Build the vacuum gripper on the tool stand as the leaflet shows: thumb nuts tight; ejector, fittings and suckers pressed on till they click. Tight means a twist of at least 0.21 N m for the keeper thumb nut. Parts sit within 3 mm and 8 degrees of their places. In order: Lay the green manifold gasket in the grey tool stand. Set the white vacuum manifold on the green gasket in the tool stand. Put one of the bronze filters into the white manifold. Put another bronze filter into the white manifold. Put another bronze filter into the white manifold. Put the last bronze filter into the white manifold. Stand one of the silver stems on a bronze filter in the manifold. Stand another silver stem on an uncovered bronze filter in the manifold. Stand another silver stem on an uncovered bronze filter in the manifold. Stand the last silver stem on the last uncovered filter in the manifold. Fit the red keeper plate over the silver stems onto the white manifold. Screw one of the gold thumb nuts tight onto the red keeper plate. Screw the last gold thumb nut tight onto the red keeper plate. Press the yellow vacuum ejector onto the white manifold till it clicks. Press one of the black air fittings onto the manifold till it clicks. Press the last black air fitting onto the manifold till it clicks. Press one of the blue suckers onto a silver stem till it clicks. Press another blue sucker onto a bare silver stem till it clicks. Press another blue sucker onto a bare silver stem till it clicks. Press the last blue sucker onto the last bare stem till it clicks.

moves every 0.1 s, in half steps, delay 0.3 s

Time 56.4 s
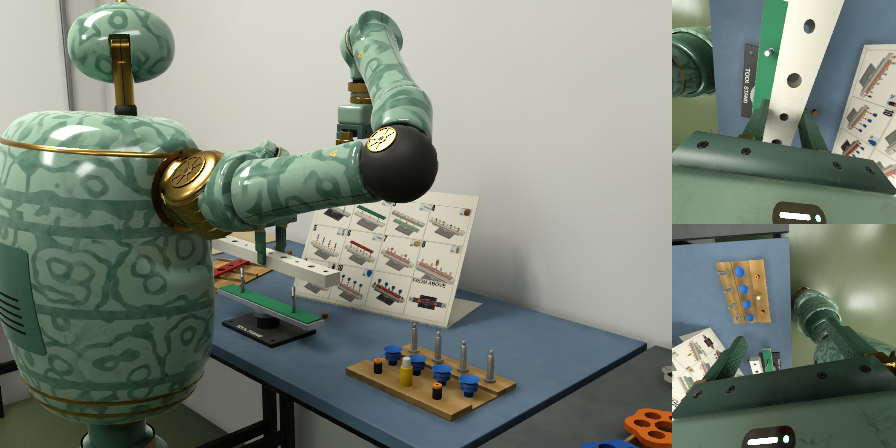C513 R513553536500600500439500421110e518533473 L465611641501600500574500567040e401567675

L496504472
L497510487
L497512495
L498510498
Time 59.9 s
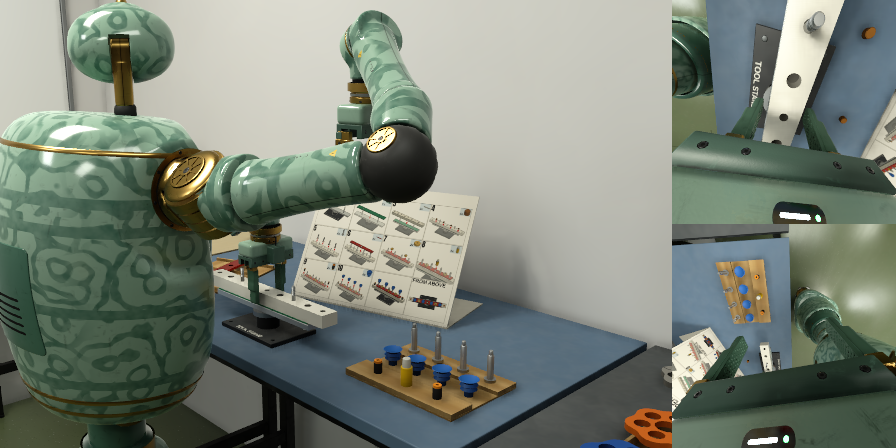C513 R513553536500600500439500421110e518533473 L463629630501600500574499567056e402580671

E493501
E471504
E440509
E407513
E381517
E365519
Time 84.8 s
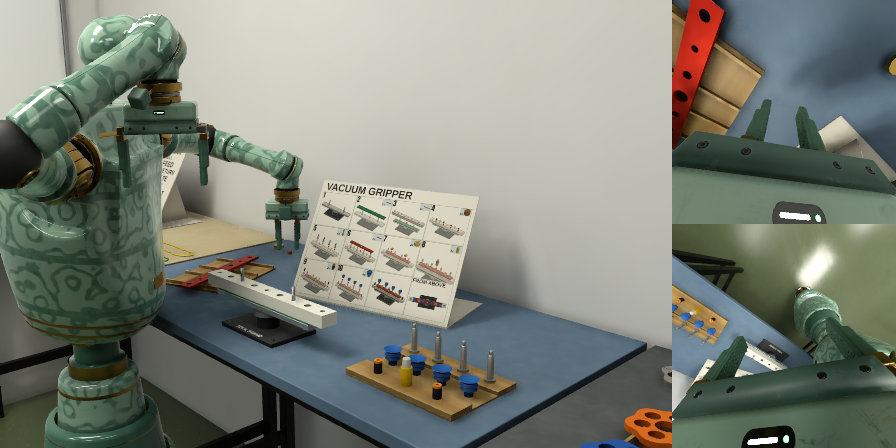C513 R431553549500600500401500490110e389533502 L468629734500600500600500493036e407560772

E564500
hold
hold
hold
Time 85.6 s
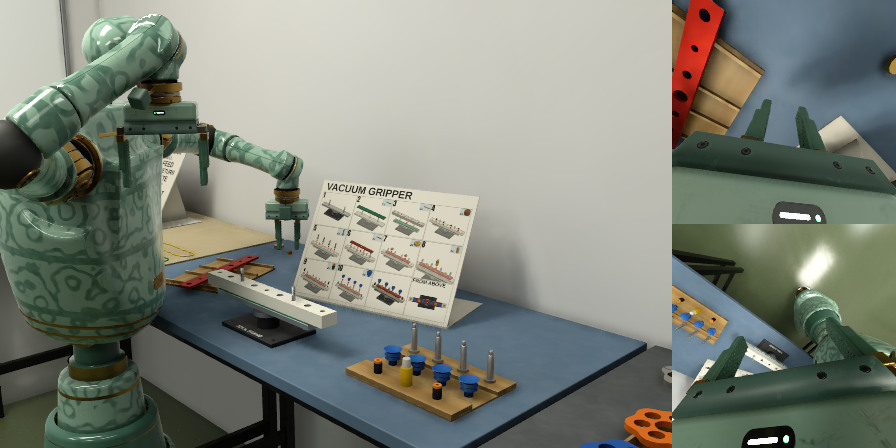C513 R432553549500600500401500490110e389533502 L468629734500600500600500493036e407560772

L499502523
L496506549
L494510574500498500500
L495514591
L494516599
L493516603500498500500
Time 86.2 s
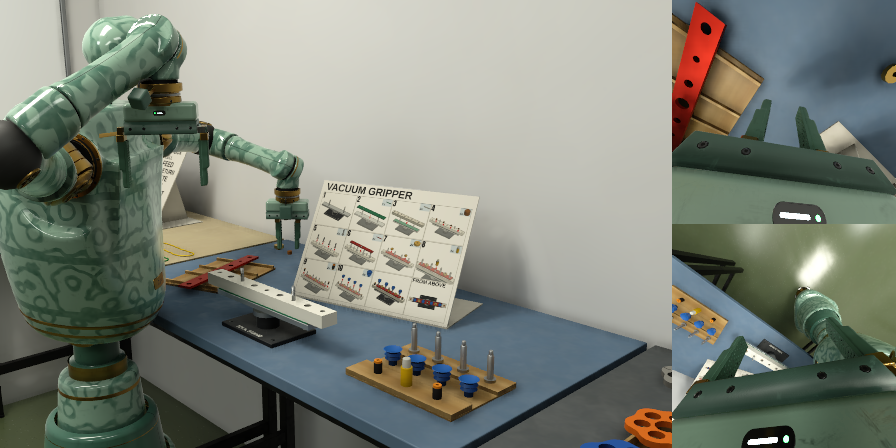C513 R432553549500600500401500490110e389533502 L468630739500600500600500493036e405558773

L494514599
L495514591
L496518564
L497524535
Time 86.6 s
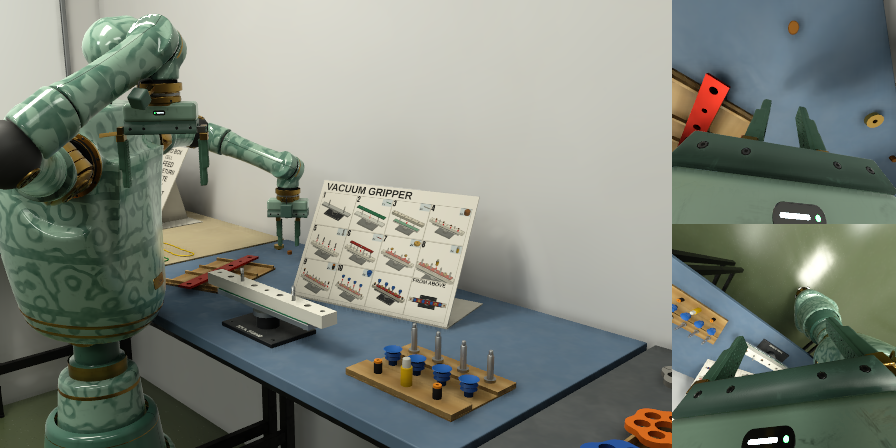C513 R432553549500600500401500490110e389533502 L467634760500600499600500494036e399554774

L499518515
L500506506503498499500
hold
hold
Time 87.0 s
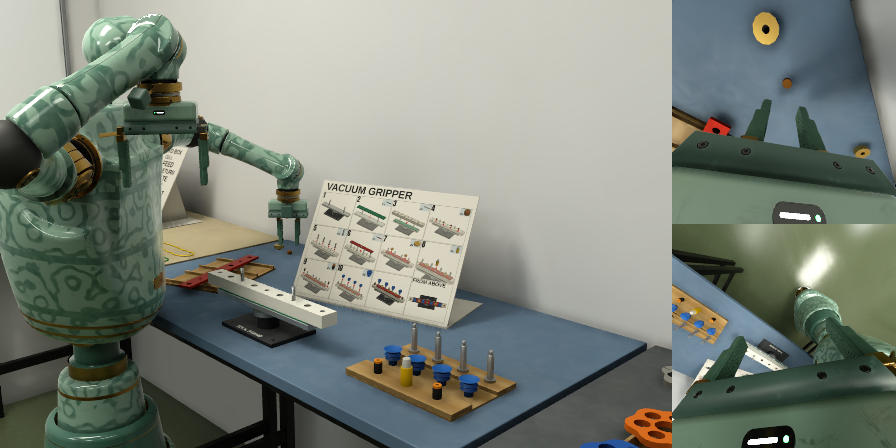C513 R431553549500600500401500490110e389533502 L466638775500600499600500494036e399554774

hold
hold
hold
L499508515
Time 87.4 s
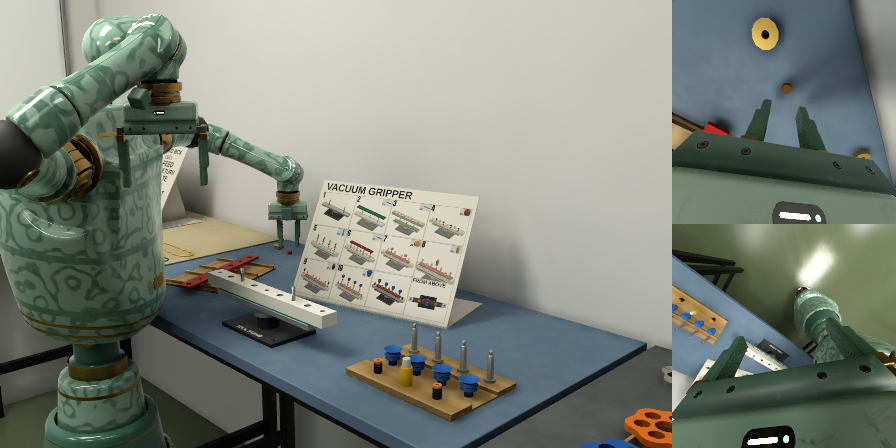C513 R432553549500600500401500490110e389533502 L466639776500600500600500495036e399554774

L499518529
L498524525
L499524516
L499514510
L499506504
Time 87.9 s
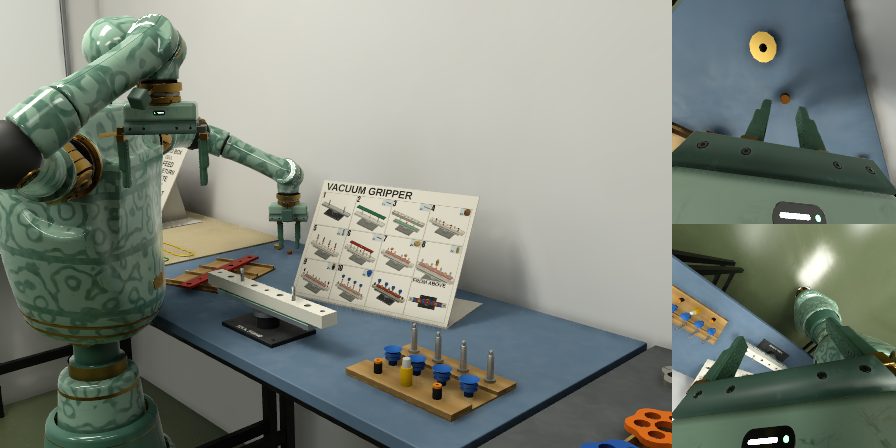C513 R432553549500600500401500490110e389533502 L466642780500600500600500495036e400555774

hold
hold
L500500500500500500464
hold
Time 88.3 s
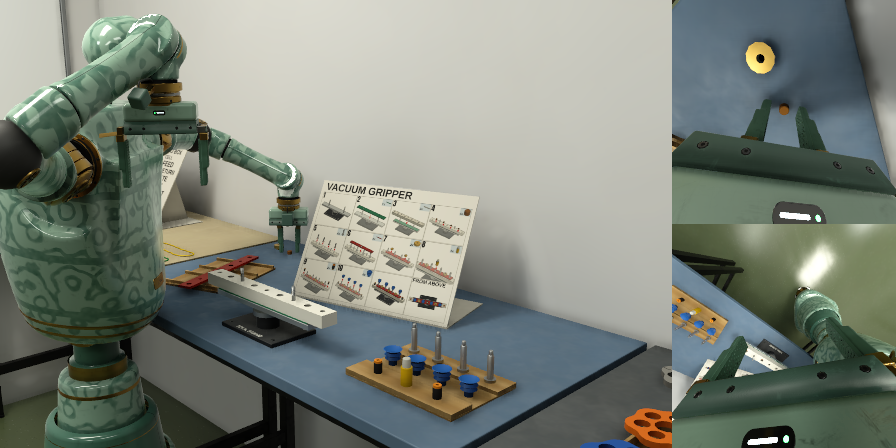C513 R431553549500600500401500490110e389533502 L466645781500600500600500495036e401557774

hold
hold
hold
hold
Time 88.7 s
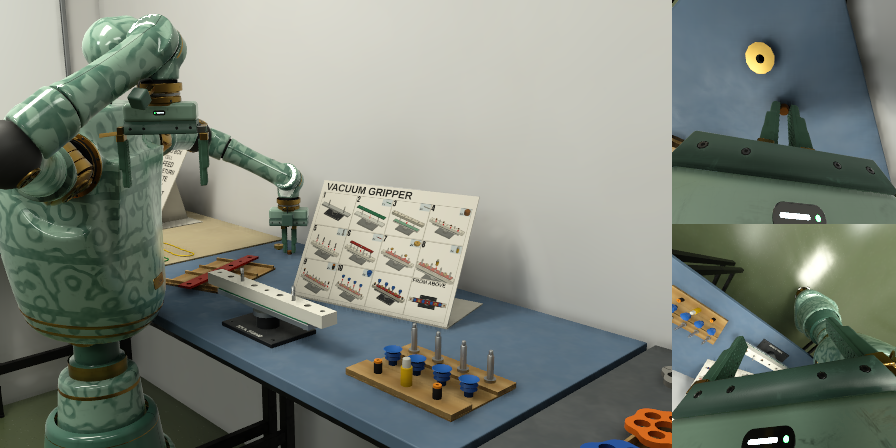C513 R432553549500600500401500490110e389533502 L466645781500600500600500495013e401557774

L500478494
L501454484
L508444458500498500500
L512444432499496502500
L514444418499494502500
L514442412498494499500
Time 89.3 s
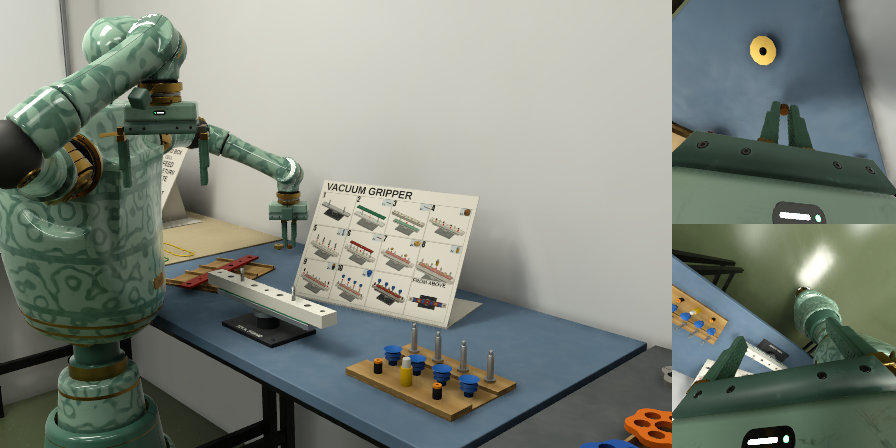C513 R432553549500600500401500490110e389533502 L466639779501600501600500496013e399555774

L512444407498494499500
L511448404499494502500
L505454403499494502500
L500460399497494501500
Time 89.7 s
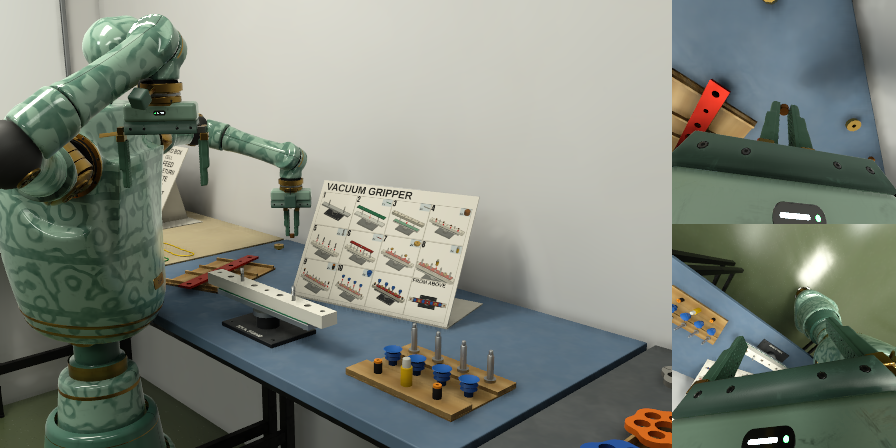C513 R432553549500600500401500490110e389533502 L469626760501600501600499500013e399553774

L492466396497494501500
L487470394499494502500
L482474395500496500500e546520484
L480478394500496500500e551516481
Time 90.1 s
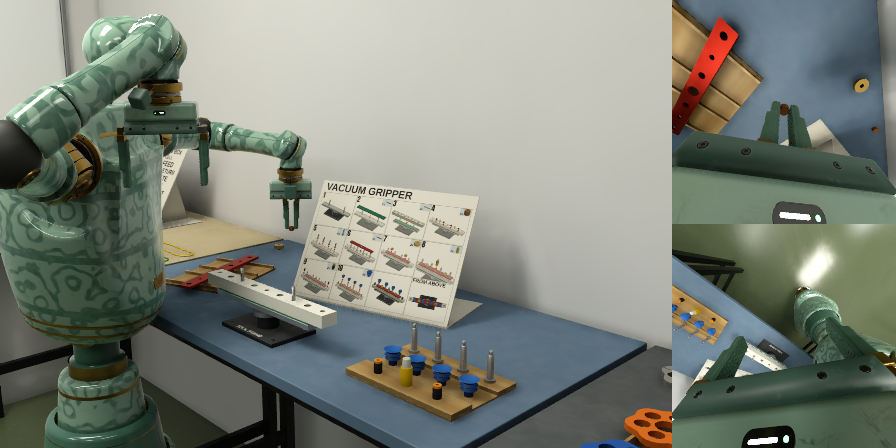C513 R432553549500600500401500490110e389533502 L470616739500600500600500504013e404556773

L478478394497494501500
L480476394497494501500
L480478394499494502500
L478480396499494502500
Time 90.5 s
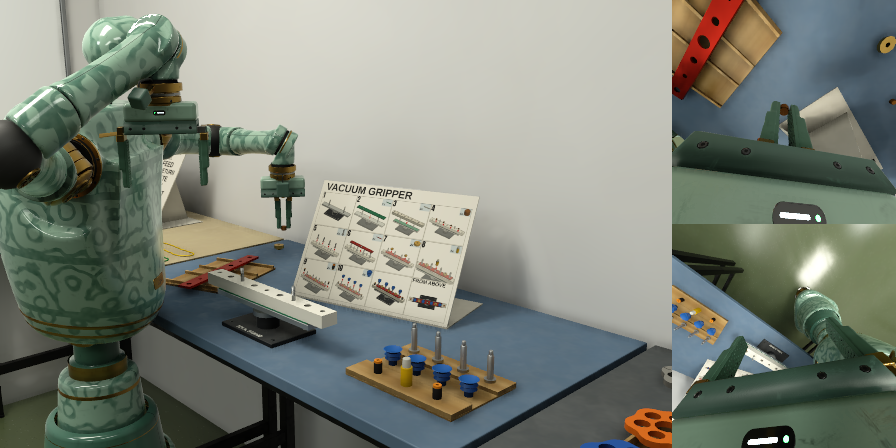C513 R431553549500600500401500490110e389533502 L466610716501600501600499508013e414560770

L473484396500494500500
L466492398498494499500
L459502400498494499500
L454508403497494501500
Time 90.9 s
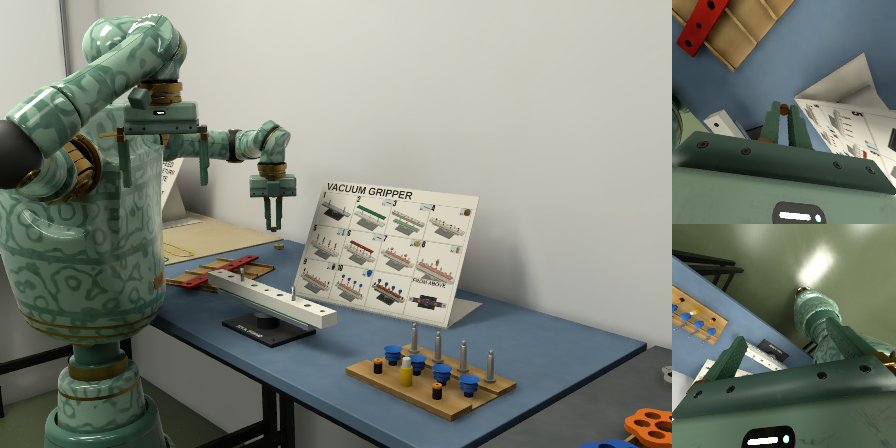C513 R432553549500600500401500490110e389533502 L461606692500600501599500513013e430563760

L449514405497494501500
L446522410500494500500e554518413
L449530420500494500500
L457538433497496501500
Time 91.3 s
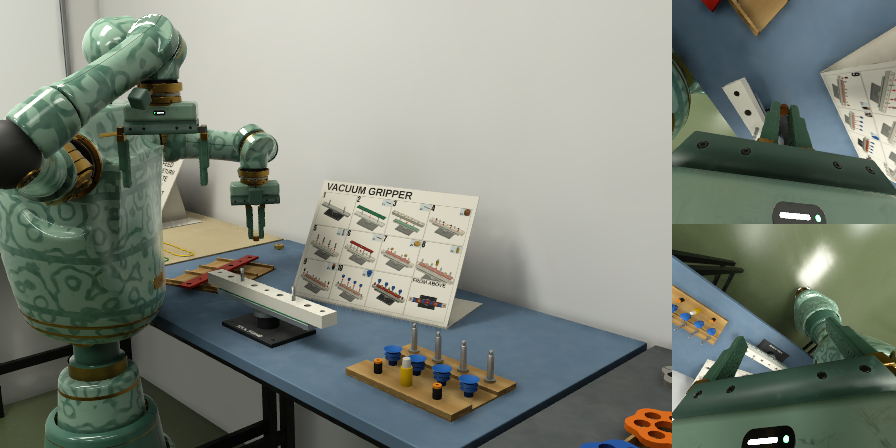C513 R432553549500600500401500490110e389533502 L451606671500600500598500517013e446563745

L475540460
L490538486
L496526499
L499512502
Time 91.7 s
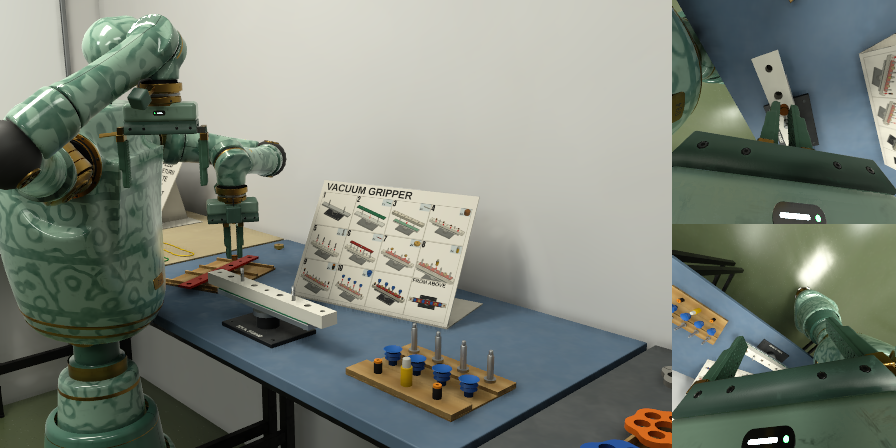C513 R432553548500600500401500490110e389533502 L441614654500600501598500521013e456567726

L500504500
hold
hold
hold
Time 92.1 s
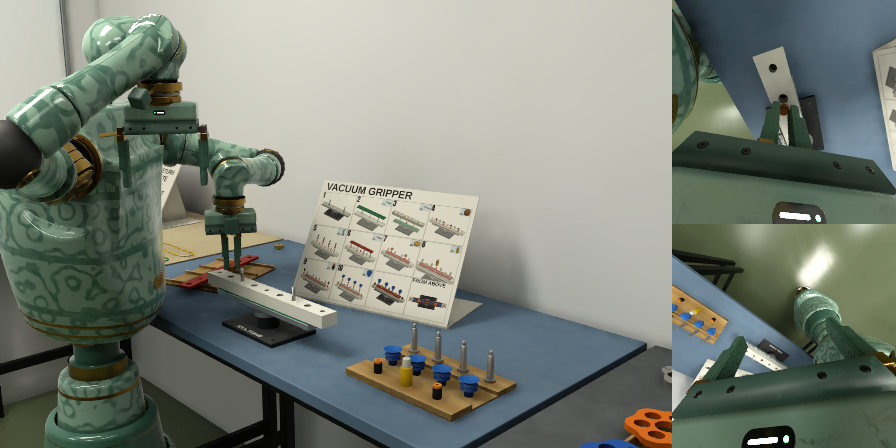C513 R432553549500600500401500490110e389533502 L441618654500600500598500521013e455573725

hold
hold
hold
L499500502
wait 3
L494512506
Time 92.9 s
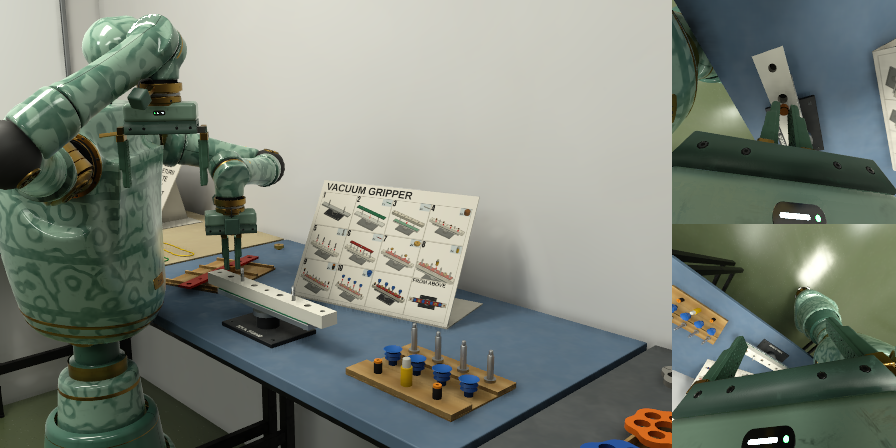C513 R432553549500600500401500490110e389533502 L441619654500600500598500521013e455573725

L491522509
L491520508e488524504
L497514503
L500508500
L500504500
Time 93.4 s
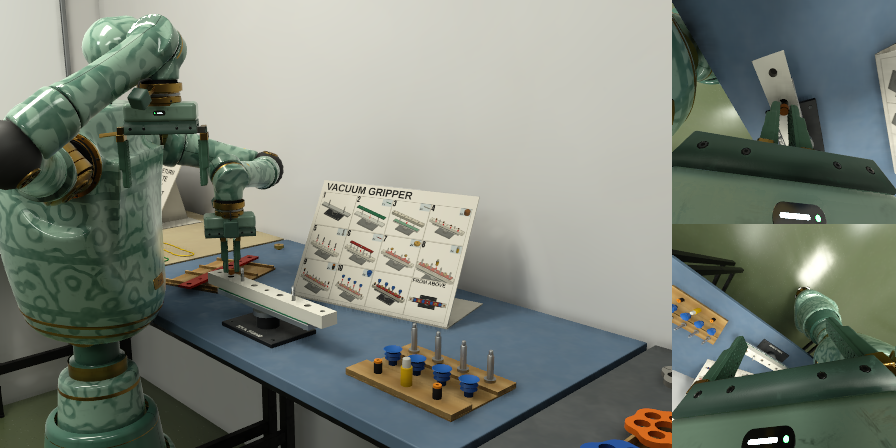C513 R432553549500600500401500490110e389533502 L440621655500600500598500521013e454575726

hold
hold
hold
L498500499502500501513
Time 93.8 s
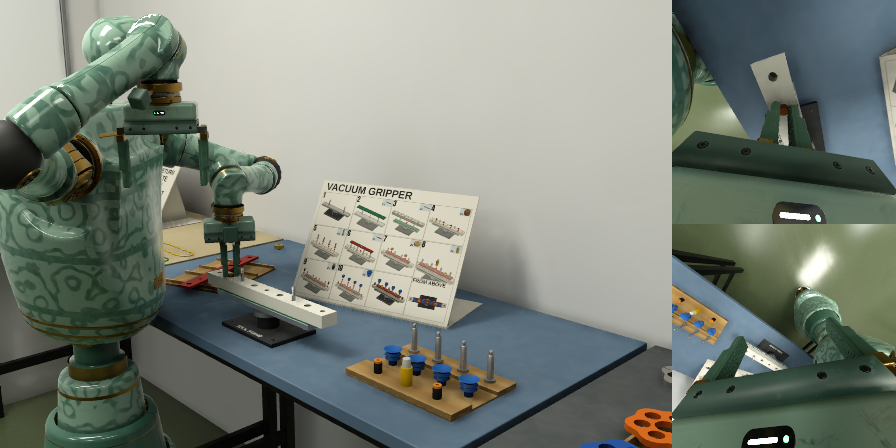C513 R432553549500600500401500490110e389533502 L440623655500600500598500521013e453578727

hold
hold
hold
hold
hold
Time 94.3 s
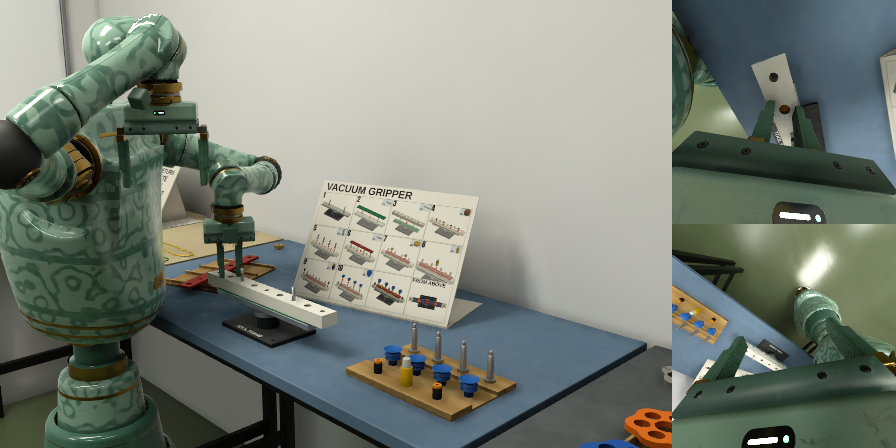C513 R432553549500600500401500490110e389533502 L439623655500600501598500521026e453577726

L500476500
L501452503498498499508
L508446515
L518450534498496499500
L533458559496490499500e470472572
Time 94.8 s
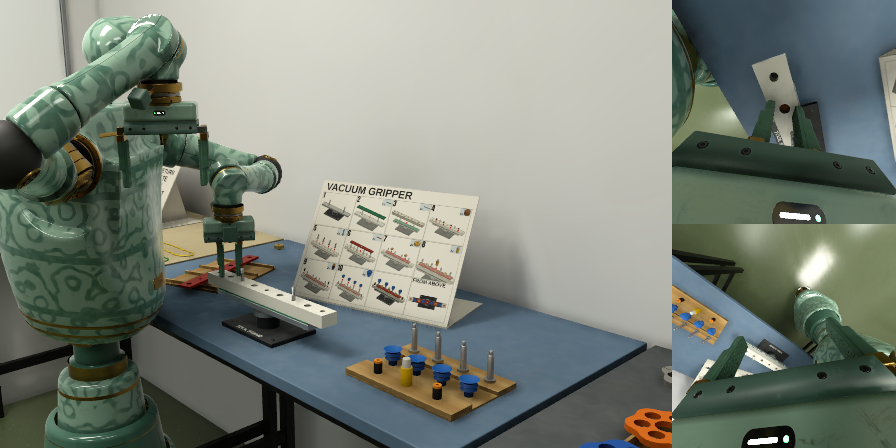C513 R432553549500600500401500490110e389533502 L440621655500600501598500521026e454575726

L544466582496486499500e448482594
L549470592496486499500e436482599
L551472593496486499500e430482590
L551472593496486499500
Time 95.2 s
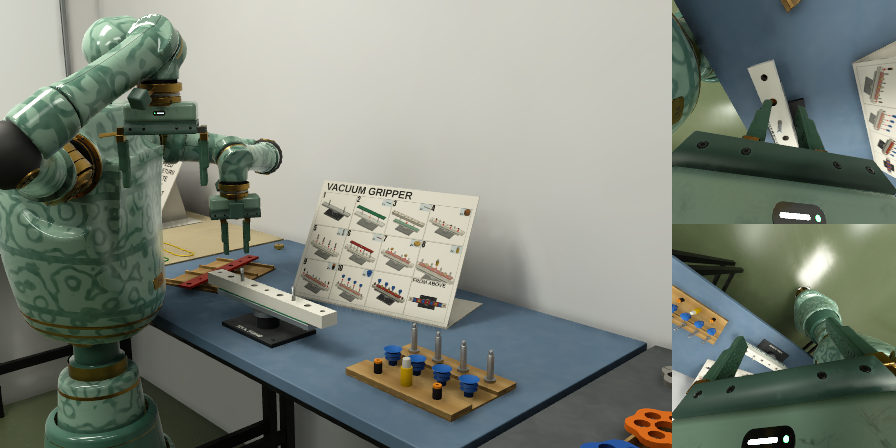C513 R432553548500600500401500490110e389533502 L444610663501600498597500525034e452566735

L551470593495486496500
L551470593495486496500
L553470594497486497500
L554472592497486497500
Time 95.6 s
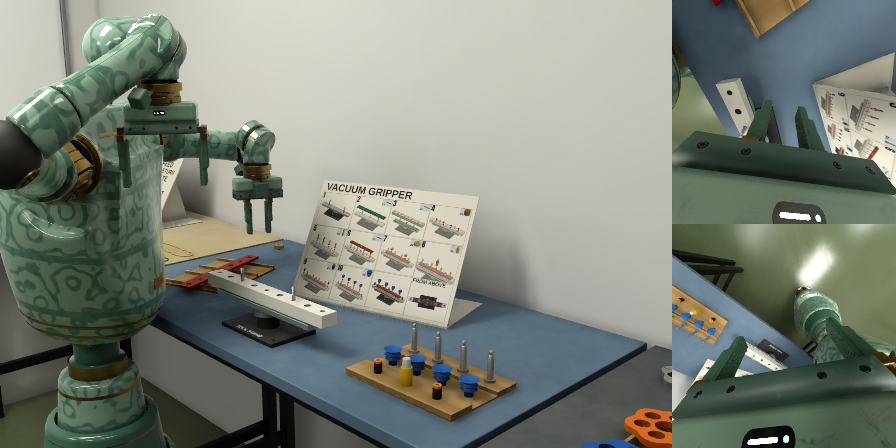C513 R432553549500600500401500490110e389533502 L455604683502600495594500535034e436562756

L554474592497486497500
L556482592497484497500
L558496593495484496500
L560516587494478494500
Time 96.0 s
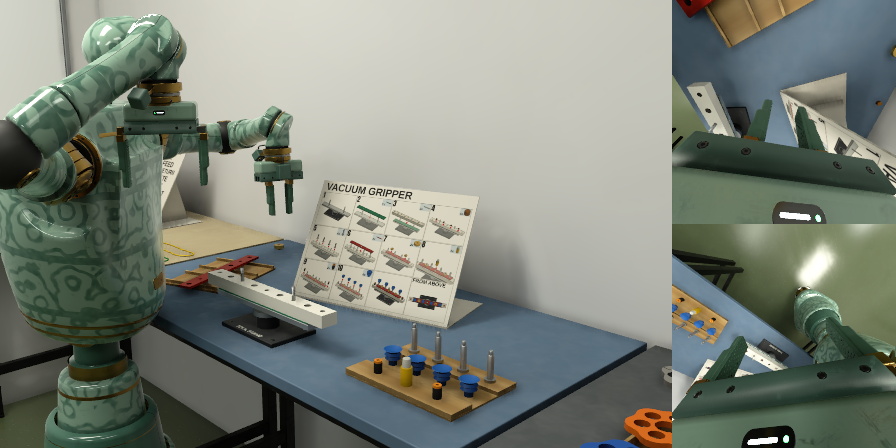C513 R431553549500600500401500490110e389533502 L467597703505599491589500545034e422557766

L562532580492472491500
L561552571493468489500
L561566564493466489500
L561576556491468489500
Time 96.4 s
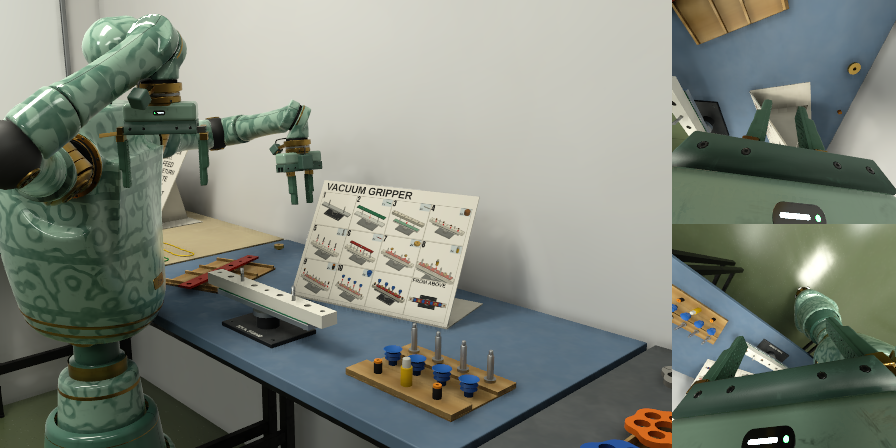C513 R431553549500600500401500490110e389533501 L480596723509599487583500556034e415556770

L560580547492468487500
L564578536494466487500
L570572523494464487500
L567560508494464485500
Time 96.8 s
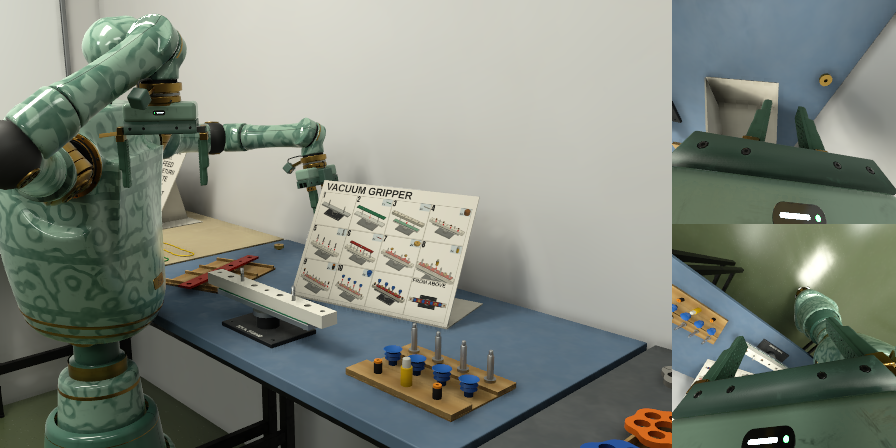C513 R431553549500600500401500490110e389533502 L494610738519597483567500575034e414560770

L558546496497466484500
L555534487497468484500
L555530480497468484500
L556528477499468485500
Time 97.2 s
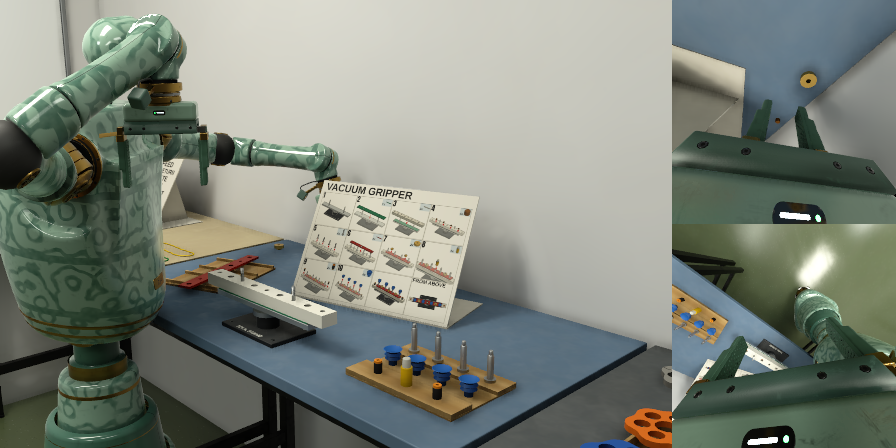C513 R432553549500600500401500490110e389533502 L508625744532594484545500589034e419567766

L556526472498468487500
L556524472498470487500
L553522473498472487500
L541518478497476489500
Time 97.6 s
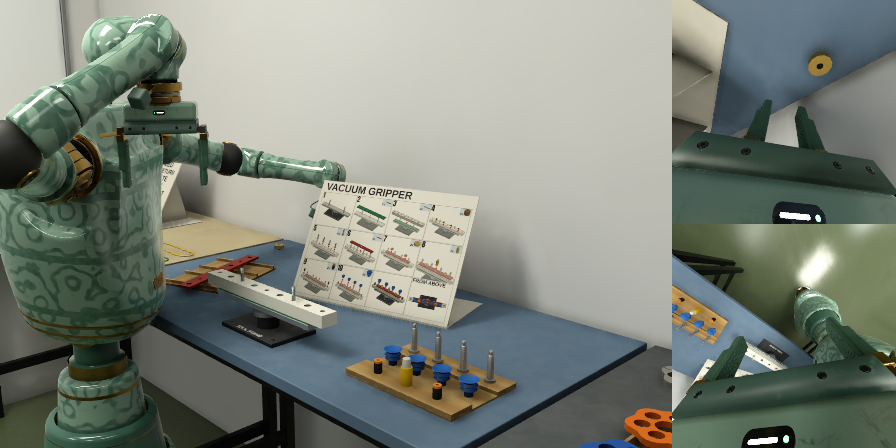C513 R432553549500600500401500490110e389533502 L521632741544589492522498598034e425573761

L527514482499484491500
L515508488499492496500
L506502494499496497500
hold
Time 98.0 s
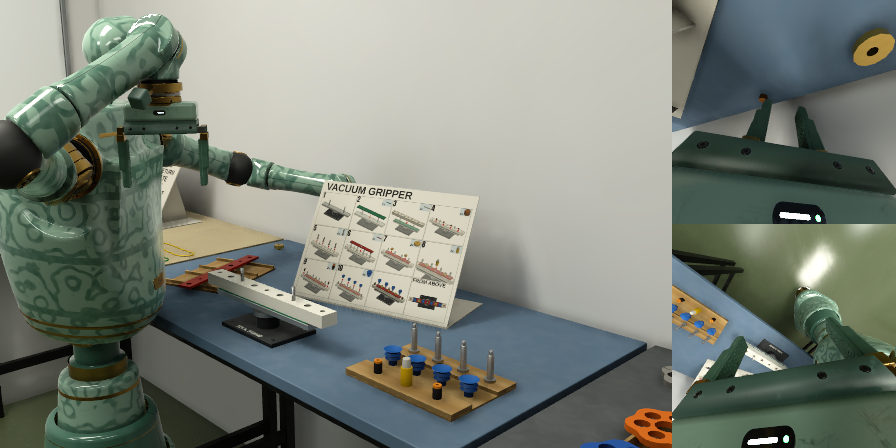C513 R432553549500600500401500490110e389533502 L532636736552585500501500600034e432578753

hold
hold
hold
hold
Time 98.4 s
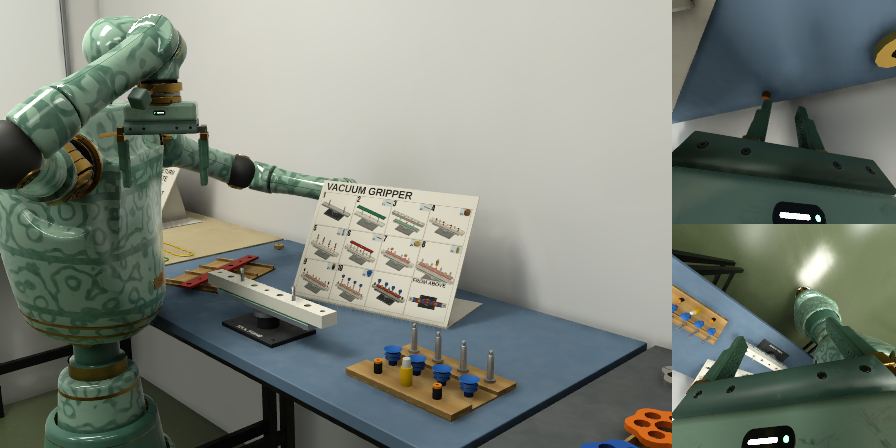C513 R432553549500600500401500490110e389533502 L534637735554584502497500600034e434580751

L506506489500500500496
L514510477
L517510474
L516512476
L515512480
L513514485
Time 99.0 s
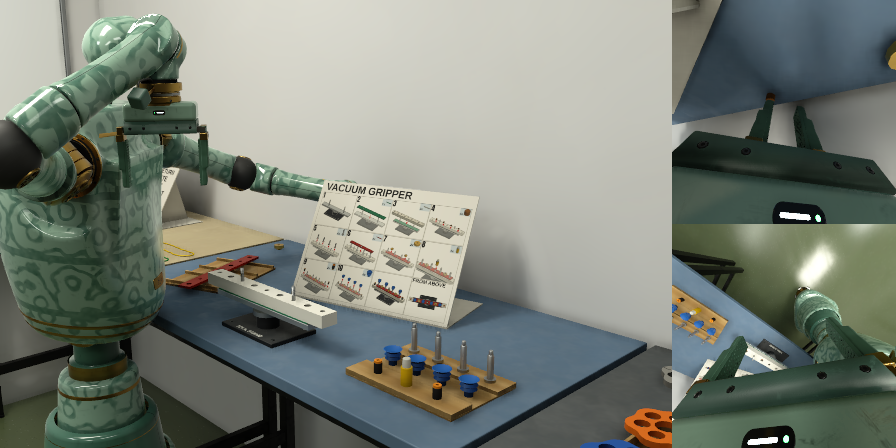C513 R431553549500600500401500490110e389533502 L535639732554584501497500600030e435581749

L511514493
L509514499
L506508500
hold
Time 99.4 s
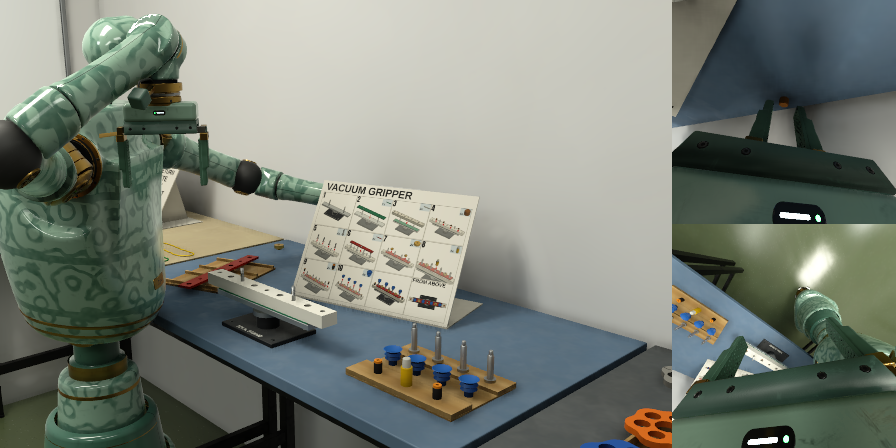C513 R432553549500600500401500490110e389533502 L539642728554584501497500600030e439583744

L500500500
L500500500500500500470
hold
hold
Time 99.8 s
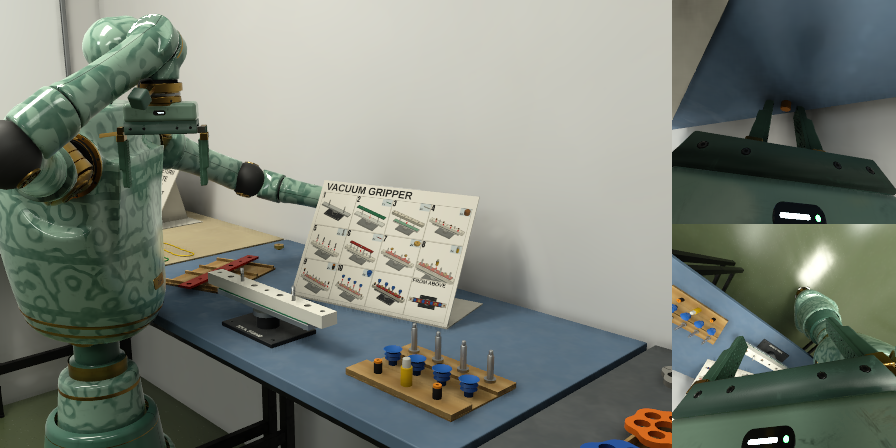C513 R432553549500600500401500490110e389533502 L540644728554584501497500600030e440583742

hold
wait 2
L493484502
L484468505500502500500
L472460516500510500500
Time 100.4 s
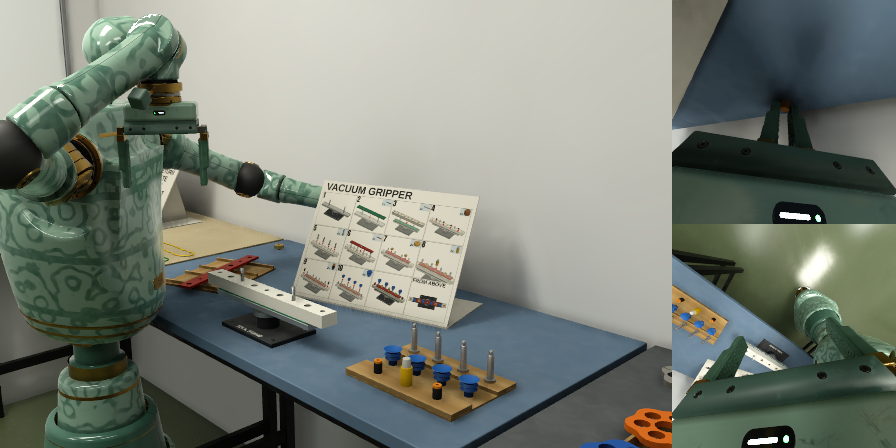C513 R432553549500600500401500490110e389533502 L540644728554584501497500600013e440584742

L460458527500520500500
L450452536500528500500
L444450541499530502500
L442448542499532502500
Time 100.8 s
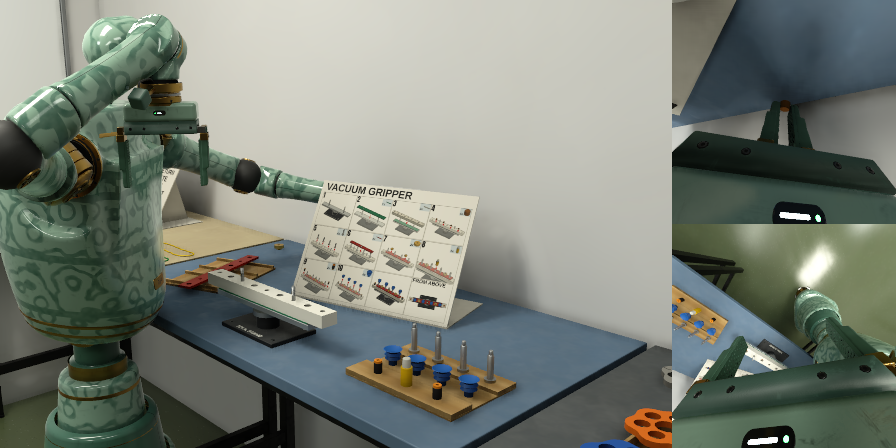C513 R432553549500600500401500490110e389533502 L537638729555584500500500600013e437581747

L439448539497534501500
L430454525497536501500
L421460510499536502500
L411472481499538502500
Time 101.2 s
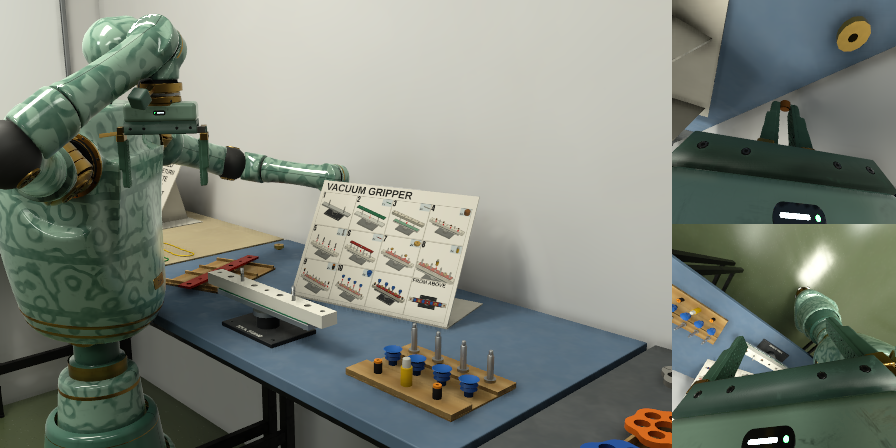C513 R432553549500600500401500490110e389533502 L525628738554584489521499598013e425574761

L405484456497538501500
L404494439497534501500
L408502429499532502500
L409504425499534502500
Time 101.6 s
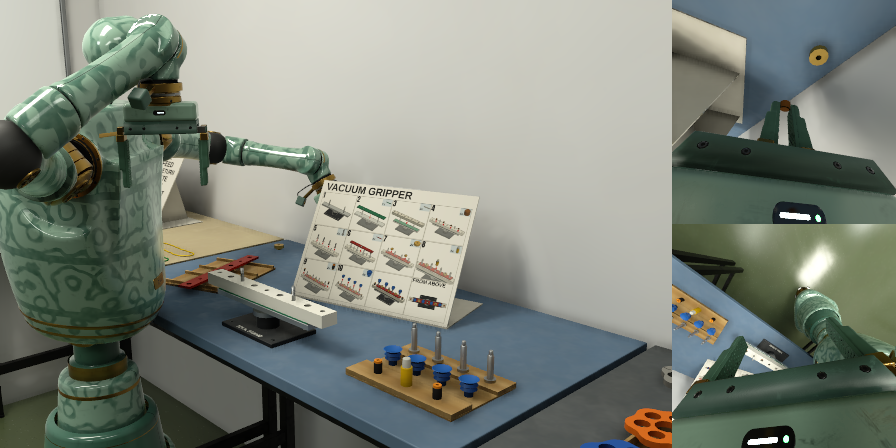C513 R432553549500600500401500490110e389533502 L508619740548584475547499588013e411564770

L409504424497534501500
L415500419497534501500
L423498413499534502500
L436496413499536502500
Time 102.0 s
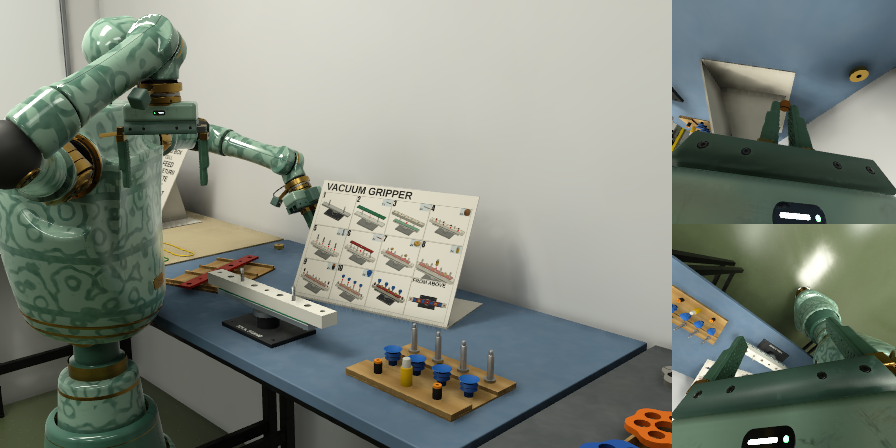C513 R432553549500600500401500490110e389533502 L488619725541584464567499574013e401555774

L448494415497538501500
L459490419497538501500
L467488422499538502500
L473488422500538500500
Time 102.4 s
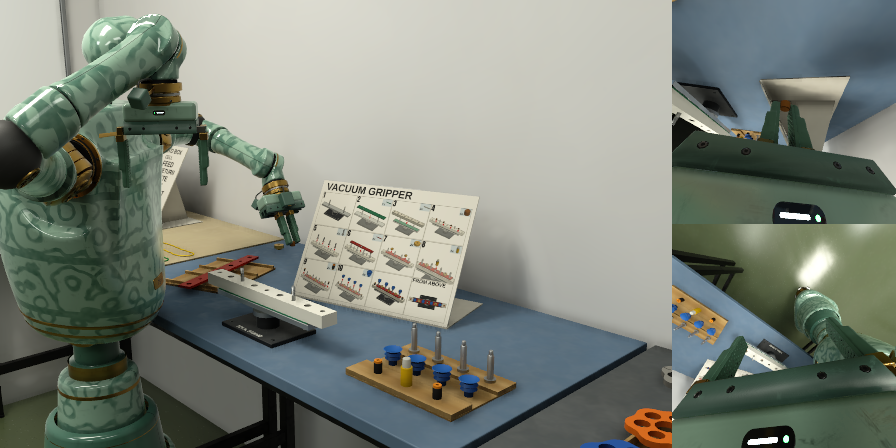C513 R431553549500600500401500490110e389533502 L471619707530584455584499554013e399553775

L477488418500538500500e557548475
L481486418499538502500e565546469
L483484417499538502500
L485484417500538500500
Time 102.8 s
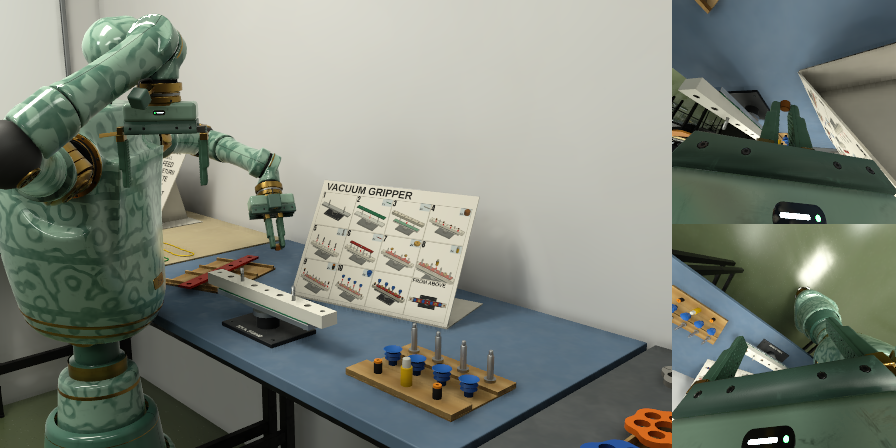C513 R431553549500600500401500490110e389533502 L464616690515584448596500528013e406562772

L485484417498538499500
L484484417498538499500
L485484419500536500500
L485484419500536500500
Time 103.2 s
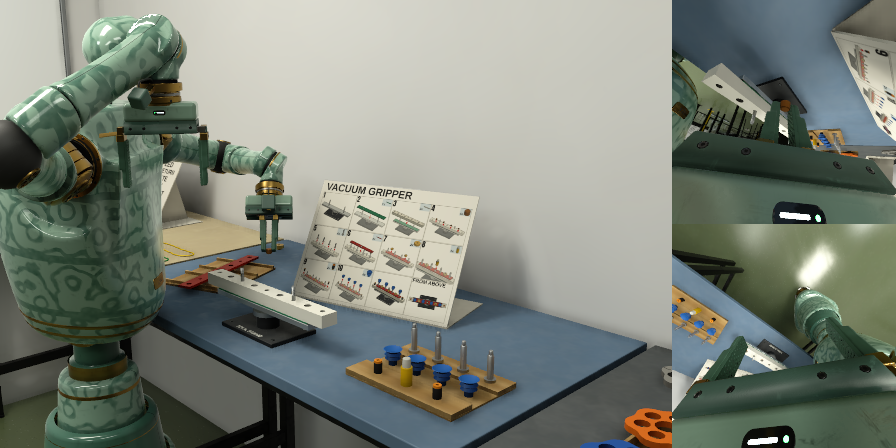C513 R432553549500600500401500490110e389533502 L460613671499584446600500499013e422572763

L487484420498538499500
L485486423498538499500
L485494430500536500500
L487516449500536500500
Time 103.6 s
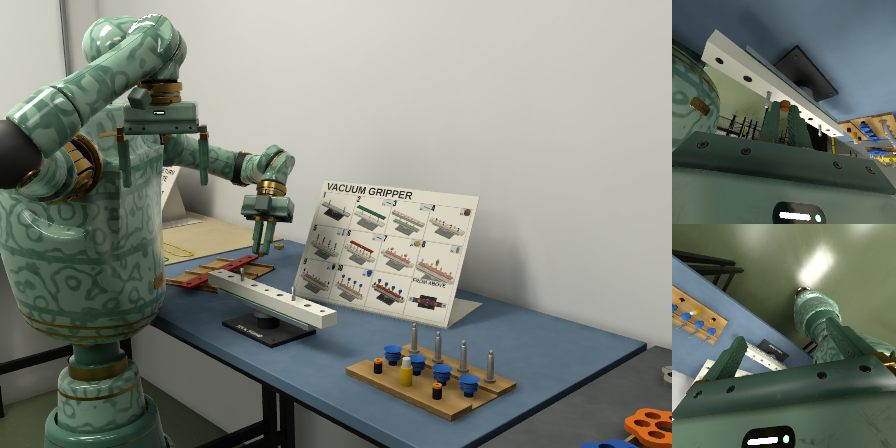C513 R432553549500600500401500490110e389533502 L456610653484584448595500470013e438578748

L491536470497534501500
L494540485498526499500
L497536497500516500500
L497522501500508500500
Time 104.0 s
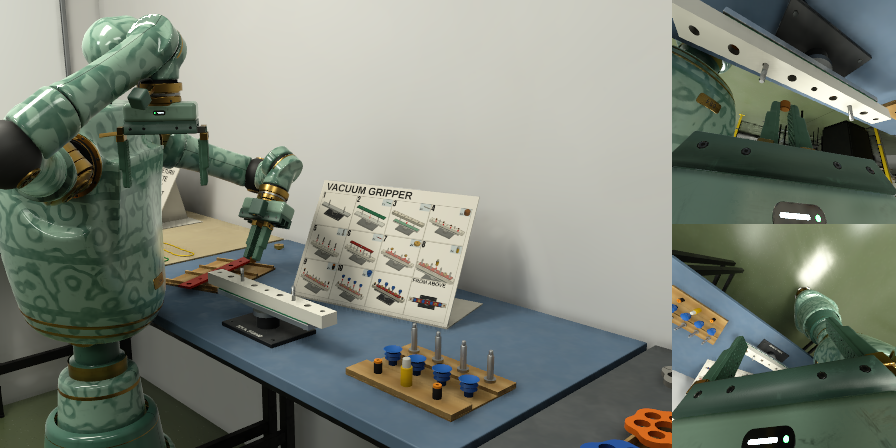C513 R432553549500600500401500490110e389533502 L453610638469584455583500444013e449580731

L499508502500504500500
L499502502
hold
hold
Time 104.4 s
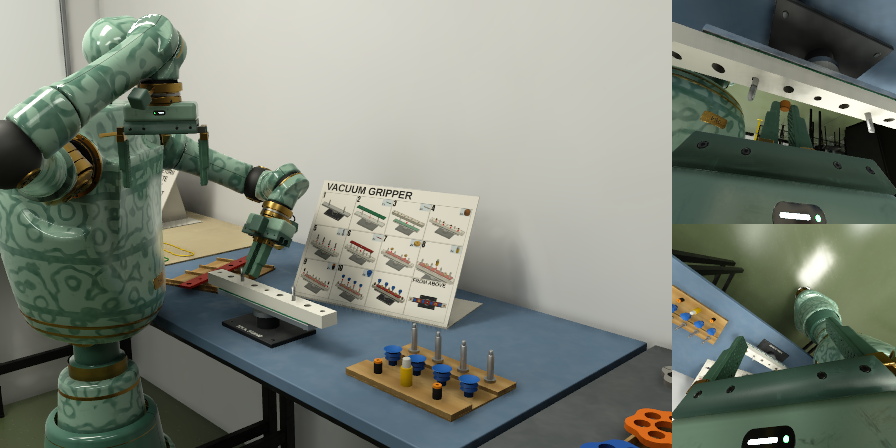C513 R432553549500600500401500490110e389533502 L452617636463584460574500432013e449584727

hold
hold
L503508505501500498500
L508518509
L506518506
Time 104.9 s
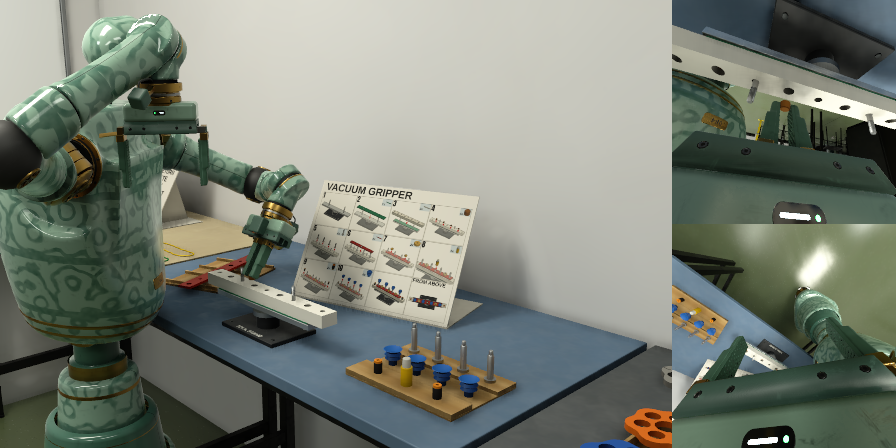C513 R432553549500600500401500490110e389533502 L452618636463584460573500432013e449584727

L502514501
L500508500499500497500
hold
L499500502500500500500
